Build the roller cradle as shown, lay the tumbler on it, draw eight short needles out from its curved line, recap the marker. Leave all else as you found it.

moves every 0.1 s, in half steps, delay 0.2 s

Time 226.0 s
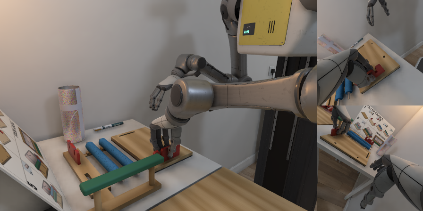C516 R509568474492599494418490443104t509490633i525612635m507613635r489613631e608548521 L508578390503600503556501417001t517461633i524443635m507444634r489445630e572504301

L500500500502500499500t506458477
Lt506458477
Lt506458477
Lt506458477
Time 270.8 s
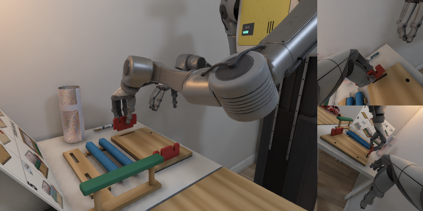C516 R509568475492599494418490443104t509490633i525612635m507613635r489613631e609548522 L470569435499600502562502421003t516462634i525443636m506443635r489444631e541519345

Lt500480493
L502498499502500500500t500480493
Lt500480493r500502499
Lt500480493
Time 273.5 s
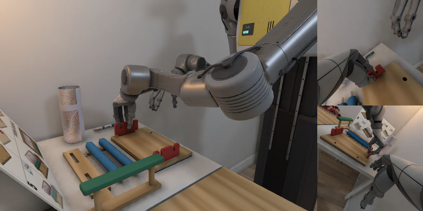C516 R509568474492599494418490443104t509490633i525612635m507613635r489613631e609548522 L470575437501600502557501418003t517462634i525443636m506442635r489443631e539519348

Lt498480493
L500504500t498481493m500502500
L500504500t498480493
L500504498t498481493r500501499
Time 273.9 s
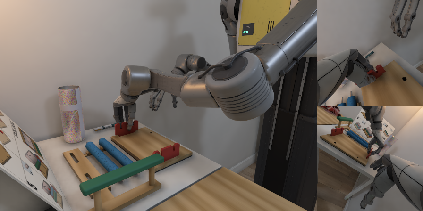C516 R509568475492599494418490443104t509490633i525612635m507613635r489613631e609548522 L470576437501600502557501418002t517462634i526443636m506443635r489444630e540519348

L500506498500500500500t498481493m500502499
L500506498t497481493r500501500
Lt497481493r500501500
L501506496t497481493i496514494
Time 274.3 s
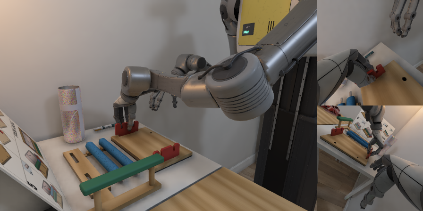C516 R509568475492599494418490443104t509490633i525612635m507613635r489613631e609548522 L471576437501600501557501418002t517461634i526442636m506442635r489443630e540519348

Lt497481493
L500498498t497481493
Lt497482493
Lt497482493
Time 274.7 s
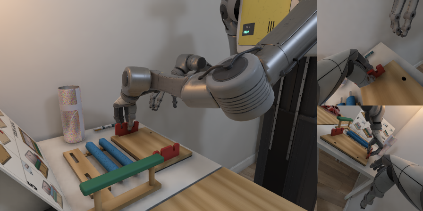C516 R509568474492599494418490443104t509490633i525612635m507613635r489613631e609548522 L471576437501600502557501418002t517461634i525442636m506442635r489443630e540519348

Lt497482494m500503499
Lt497482494
Lt497482494
Lt497481493
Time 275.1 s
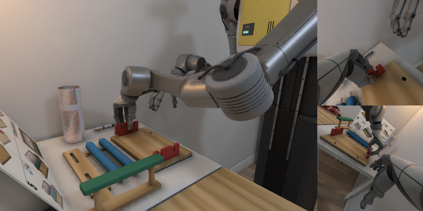C516 R509568474492599494418490443104t509490633i525612635m507613635r489613631e609549522 L471576437501600502557501418003t517461634i524442636m506442635r489443630e540519348

L499498496504500499500t497481493
L499496496507502498500t496482493
L501496496509502498500t496482493
L501496496509502498500t496482493
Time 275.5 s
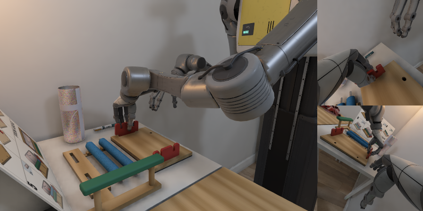C516 R509568475492599494418490443104t509490633i525612635m507613635r489613631e609548522 L470576437502600503557502418002t517461634i524442636m506442635r489443630e540519348

L503496497506502499500t496482493
Lt496482493
L500500498502500499500t496482494
L499500498505500497500t496482494m500503498
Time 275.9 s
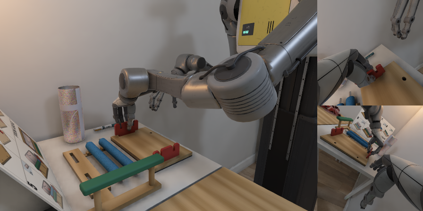C516 R509568474492599494418490443104t509490633i525612635m507613635r489613631e609548522 L470575437503600508556505417002t517461634i524442636m506442636r489443631e540519346

L499502498505500495500t496482494
L500500498505500495500t496482493
L500500498t496482493
L500502498t495482494
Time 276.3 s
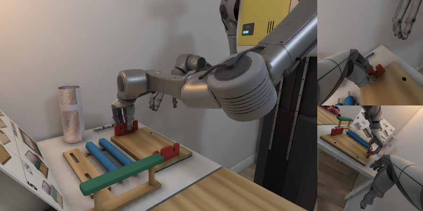C516 R509568474492599494418490443104t509490633i525612635m507613635r489613631e609548522 L470576436506599511556506418003t517461634i524442636m506442635r489443630e540519346

Lt495482494
L500502498t495482494
L500504498t495482493
L500504498t495482493
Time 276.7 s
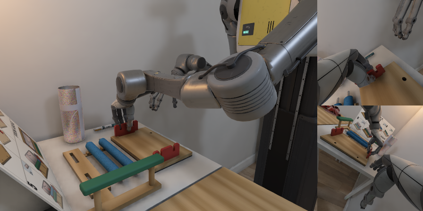C516 R509568475492599494418490443104t509490633i525612635m507613635r489613631e609548522 L470576436506599512556506418003t517461634i524442636m506442635r489443630e540519346

L500504498t495482493
L500504498t495482494
L500504498t495482494
L500504498t495482494r500501500
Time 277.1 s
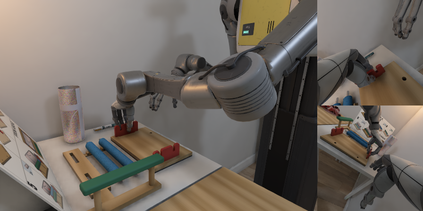C516 R509568475492599494418490443104t509490633i525612635m507613635r489613631e609548522 L470577436506599512556506418002t517461634i524442636m506442635r489443630e540519346

L501506496t495482494
L501508496t495482493
L500510498t494482493
L500498498t494482494
Lt494482494
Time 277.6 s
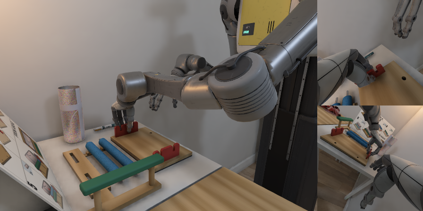C516 R509568474492599494418490443104t509490633i525612635m507613635r489613631e609548522 L470578436506599512556506418002t517461634i524442636m506442635r489443631e540519346

Lt494482494r500502499
Lt494482493
Lt494482493
Lt494482493
Lt495486495i498512495r500501500
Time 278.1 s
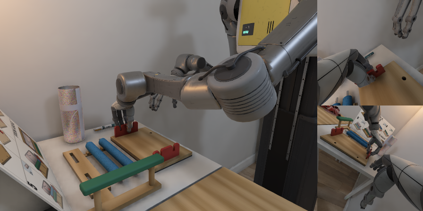C516 R509568474492599494418490443104t509490633i525612635m507613635r489613631e609549522 L470577436506599512556506418003t517461634i524442636m507442635r489443631e540519346

Lt498495499i499505499m500501500
Lt500501500i500499500m500499500r500499500
hold
Lm500499500r500499500
Lt500501500i500499500m500499500r500499500
Lt500502500i500498500m500497500r500497500
Lt499506500i500492499m500492500r500492500
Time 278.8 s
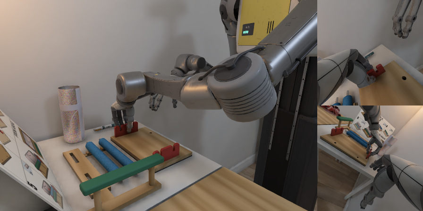C516 R509568474492599494418490443104t509490633i525612635m507613635r489613631e609548522 L470578436506599512556506418006t516463634i525440636m507441635r489442631e540519346

Lt499509500i500488499m500489500r500490500
Lt498511500i500487500m500488500r500489500
Lt498511500i500488500m500488500r500488500
Lt498510500i500491500m500489500r500487501
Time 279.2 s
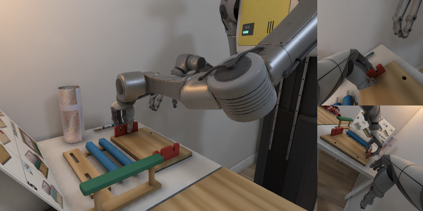C516 R509568474492599494418490443104t509490633i525612635m507613635r489613631e609548522 L470578436506599512556506418023t515471634i525430635m507431635r489433631e540519346

Lt499505500i500494500m500493500
Lt500501500r500495500
hold
hold
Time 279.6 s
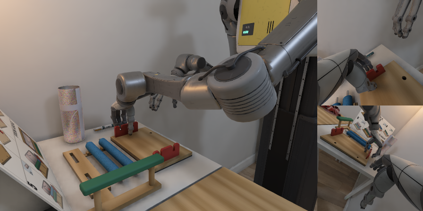C516 R509568474492599494418490443104t509490633i525612635m507613635r489613631e609548522 L470578436506599512556506418045t513481634i525419635m507419635r489419632e540519346

hold
L502488499
L502474499
L502460500
L502452500
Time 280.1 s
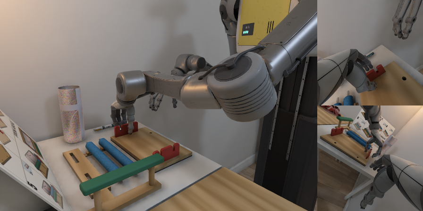C516 R509568474492599494418490443104t509490633i525612635m507613635r489613631e609548522 L470576436506599512556506418045t514480634i525419635m507419635r489418631e540519346

L504456499500494500500
L506466499498486500500
L508482502498480500500
L508494502498476500500
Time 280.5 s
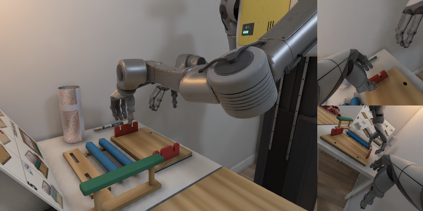C516 R509568474492599494418490443104t509490633i525612635m507613635r489613631e609548522 L470567436506599512559506420045t514480634i525419635m507419635r489418631e539516344

L508498502496474499500
L508498502496474501500
L508498502498474501500
L508498502498474500500
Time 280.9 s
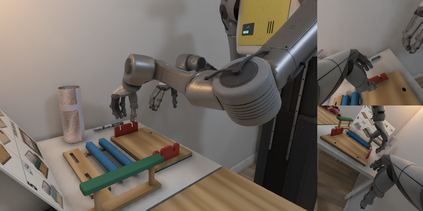C516 R509568474492599494418490443104t509490633i525612635m507613635r489613631e609548522 L471565437504599510573504432045t514480634i525419635m507419635r489418631e542521345

L508500502496476499500
L508500502496476501500
L507498504496474501500
L510498502496474501500
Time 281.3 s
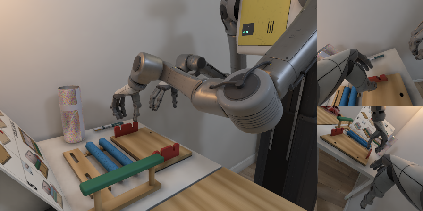C516 R509568474492599494418490443104t509490633i525612635m507613635r489613631e609548522 L472566437503600509585503447045t514480634i525419635m507419635r489418631e546526349

L510498502496476499500
L508498502496476499500
L508500502496476501500
L508500502496474501500e504510524
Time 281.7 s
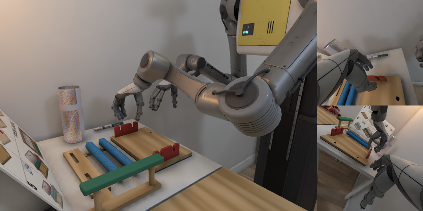C516 R509568475492599494418490443104t509490633i525612635m507613635r489613631e609548522 L474565438501600507593501464045t514480634i525419635m507419635r489418631e549531355

L508498502496474499500
L508498502496476499500
L508498502496476501500
L508498500496474501500
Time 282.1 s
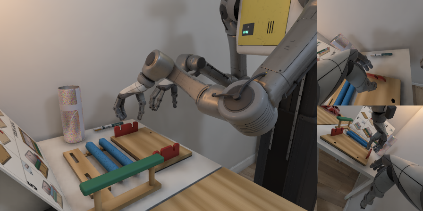C516 R509568475492599494418490443104t509490633i525612635m507613635r489613631e609548522 L475565438501600505599500483045t514480634i525419635m507419635r489418631e551534360

L508498502496474499500
L508498502496476499500
L508502502496480501500
L506508499496484501500
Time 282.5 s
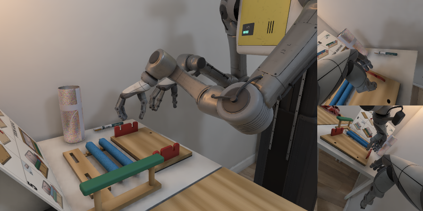C516 R509568475492599494418490443104t509490633i525612635m507613635r489613631e609548522 L476565438500600503600500503045t514480634i525419635m507419635r489418631e552536367

L504512499498488500500
L502512499
L502508499
hold
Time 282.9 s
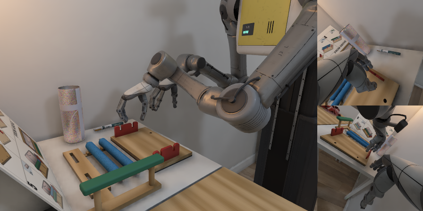C516 R509568475492599494418490443104t509490633i525612635m507613635r489613631e609548522 L477568438500600501599500514045t514480634i525419635m507419635r489418631e554538372

L502498500
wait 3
L502500499
hold
L502500500
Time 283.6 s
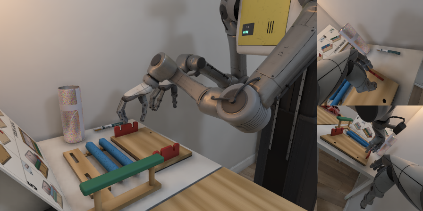C516 R509568475492599494418490443104t509490633i525612635m507613635r489613631e609548522 L477568439500600501599500514045t514480634i525419635m507419635r489418631e554538372

L502500500
L502502499
hold
hold
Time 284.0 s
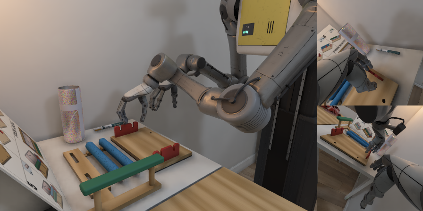C516 R509568475492599494418490443104t509490633i525612635m507613635r489613631e609548522 L477569439500600501599500514045t514480634i525419635m507419635r489418631e554538372

L502502499
hold
L502504499m500500501
hold
L505506497
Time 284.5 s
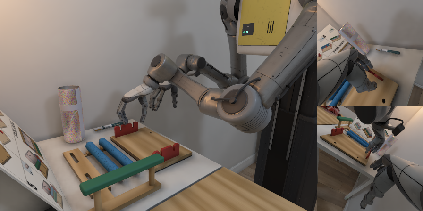C516 R509568475492599494418490443104t509490633i525612635m507613635r489613631e609548522 L477569439500600501599500514044t514480634i525419635m507419635r489418631e554538372

Lm500499501
L503508497
L502510499
Lm500499502
L505512497
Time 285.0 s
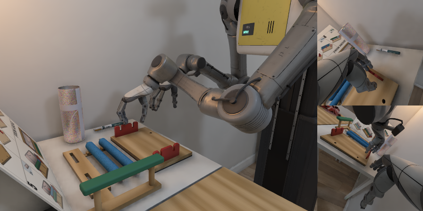C516 R509568475492599494418490443104t509490633i525612635m507613635r489613631e609548522 L477569439499600500599501514044t514480634i525419635m507419634r489418631e554538372

Lm500498503
L502498499500500500500
L502498499500500498500m500497503
hold
hold
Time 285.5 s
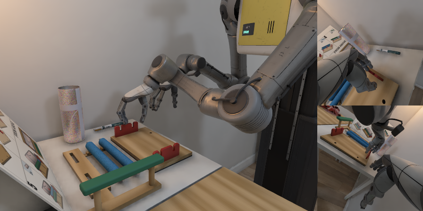C516 R509568475492599494418490443104t509490633i525612635m507613635r489613631e609549522 L477569439498600500599502514044t514480634i525419635m507420636r489418631e554538372

hold
Lm500497501
Lm500497500
L505502497
L505500497500498498500m500496500
L503498497
L501494496
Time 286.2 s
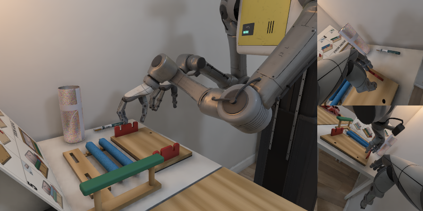C516 R509568475492599494418490443104t509490633i525612635m507613635r489613631e609549522 L477569439499600500599501514045t514480634i525419635m507418636r489418631e554538372

L500490498m499499500
L502486500m500502500
L502482499
L501476496m500502500
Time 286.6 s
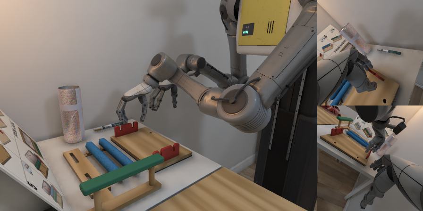C516 R509568474492599494418490443104t509490633i525612635m507613635r489613631e609549522 L477568438500600500599500515046t514480634i525419635m506416636r489418631e554538373

L499476487500496502500
L497478477499492504500t500499500i500502500m500503499r500501500
L495488462497486505500t501495500i500505500m500506499r500505500
L491500453497482505500i500505500
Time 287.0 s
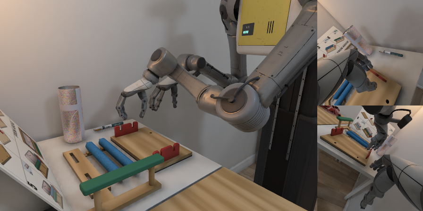C516 R509568475492599494418490443104t509490633i525612635m507613635r489613631e609548522 L476563437499600500599501517045t514480634i525419635m506418636r489418631e553537373

L489506446496478507500t501496500r500504500
L489506444496478509500t500496499i500503499e507502479
L491506446496478509500t500501500i500501500
L489504446496480507500t500498500i500502500
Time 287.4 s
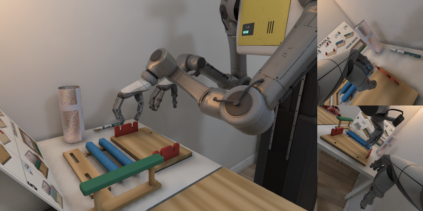C516 R509568475492599494418490443104t509490633i525612635m507613635r489613631e609548522 L473564426494600497595506530034t514475634i525424635m506424635r489423631e555538370

L487504445496480507500t500491498i500505499m500502499
L487504445496478509500t500500501i500499500m500500501
L488502448496478509500m500500501
L488504450496480507500t499505501e499498487
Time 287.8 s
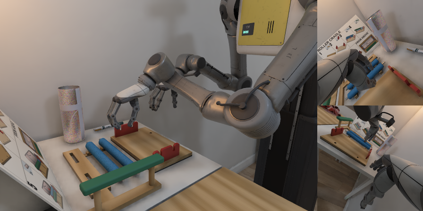C516 R509568475492599494418490443104t509490633i525612635m507613635r489613631e609548522 L470565414489599493588513545026t515470633i525428635m506425634r489424631e557539366

L492514451497484505500
L495524452497488505500
L500532459
L504534466500498502500
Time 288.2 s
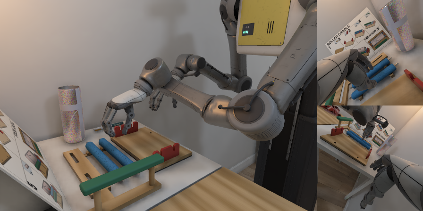C516 R509568475492599494418490443104t509490633i525612635m507613635r489613631e609548522 L467567403485598489581518556033t514474634i525425635m506424636r489424631e557539363

L506528475
L506520485
L504510493
hold
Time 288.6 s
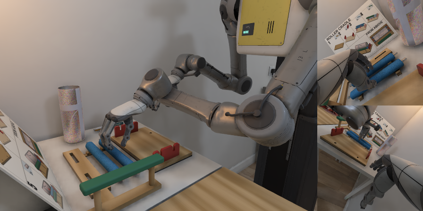C516 R509568474492599494418490443104t509490633i525612635m507613635r489613631e609548522 L467574397484598488579520558033t514474634i525425635m506424636r489424631e561541359

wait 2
L500500500
L500504502
L500508502e494496501
L500510500
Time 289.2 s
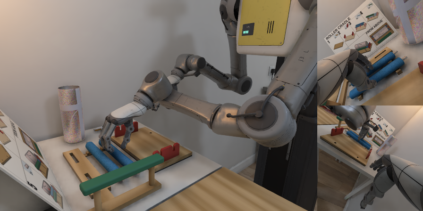C516 R509568474492599494418490443104t509490633i525612635m507613635r489613631e609548522 L467575396484598488579520557033t514474634i525425635m506424636r489424631e562541359

L500510498
L502510499
L502508499
L502508499
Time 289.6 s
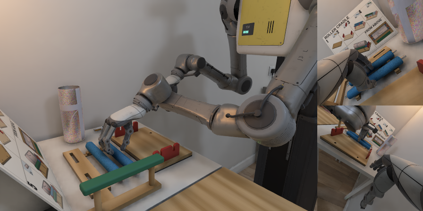C516 R509568474492599494418490443104t509490633i525612635m507613635r489613631e609548522 L467578396484598488579520558033t514474634i525425635m506424636r489424631e562541359

L502510499
L502510500
L502508500
hold
